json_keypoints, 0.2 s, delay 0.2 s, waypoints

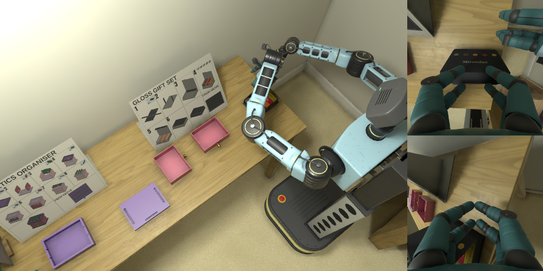R 646 -10 60, 23 66 -72, 26 -75 -61, 0, tips 19 -9 130, 19 7 130, -19 9 130, -19 -7 130. L 539 53 142, 6 0 -100, 6 -100 0, 35, tips 18 26 131, 19 -25 131, -19 -25 131, -19 26 131. Base. Camera -11 764 1515, 34 -23 -91, -59 -81 -2
{"right": {"points": [618.3, -89.2, 146.0, 643.2, -2.4, 66.3, 648.3, -17.4, 54.1], "thumb": [18.8, -8.6, 130.4], "index": [18.6, 6.9, 129.9], "middle": [-18.6, 8.6, 129.7], "ring": [-18.6, -6.9, 129.9]}, "left": {"points": [531.7, 52.5, 261.6, 540.4, 25.6, 141.8, 537.0, 80.2, 141.8], "thumb": [18.5, 25.6, 131.0], "index": [18.6, -25.3, 131.1], "middle": [-18.6, -25.5, 131.0], "ring": [-18.6, 25.7, 131.3]}, "base": [0.0, 0.0, 0.000]}

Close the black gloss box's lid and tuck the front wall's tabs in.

{"right": {"points": [608.4, -67.2, 135.1, 632.9, 20.9, 56.5, 638.9, 3.2, 42.1], "thumb": [18.8, -9.6, 130.8], "index": [18.6, 9.0, 131.0], "middle": [-18.6, 9.7, 130.8], "ring": [-18.6, -9.0, 130.9]}, "left": {"points": [469.5, 50.4, 219.4, 499.8, 24.7, 102.9, 496.3, 79.4, 102.8], "thumb": [18.5, 24.7, 131.0], "index": [18.6, -24.6, 131.1], "middle": [-18.6, -25.6, 131.1], "ring": [-18.6, 24.7, 130.3]}, "base": [0.0, 0.3, 0.000]}
